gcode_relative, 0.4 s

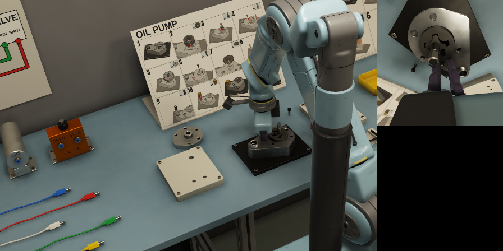R 462 3 55, 0 -1 -100, -87 50 0, 14. Camera -518 540 972, 75 -25 -61, -40 -91 -12

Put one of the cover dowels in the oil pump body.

G91 G1 X0.4 Y-0.3 Z31.2 A0.0 B0.0 C0.0 S14.1
